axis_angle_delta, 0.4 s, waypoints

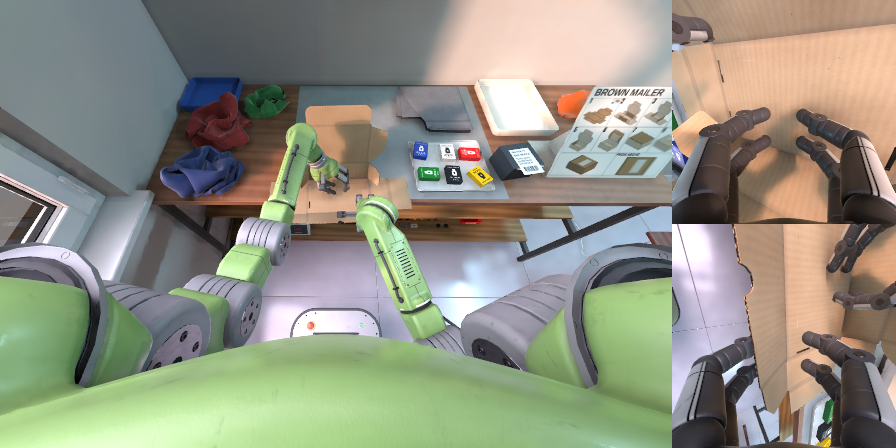R 466 -92 45, 51 0 -86, 86 2 51, 42, tips 19 -30 147, 18 28 146, -18 28 147, -18 -29 147. L 586 -9 27, 1 -42 -91, -1 91 -42, 28, tips 18 21 145, 18 -23 147, -18 -23 147, -18 23 146. Base. Head 0 64. Camera 93 -1 727, 44 0 -90, 0 -100 0

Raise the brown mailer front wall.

right position: 1.5 0.1 1.1; rotation: 0.05 1.00 -0.07 4.1; gripper: 2.6; thumb: -0.1 0.7 -0.2; index: 0.0 0.0 0.0; middle: 0.0 0.0 0.0; ring: 0.0 0.0 0.0
left position: -0.3 0.0 -0.7; rotation: -0.88 0.46 0.09 0.2; gripper: 3.9; thumb: 0.0 1.1 0.3; index: 0.0 0.0 0.0; middle: 0.0 0.0 0.0; ring: 0.0 0.1 0.1
base: 0.0 0.0 0.0
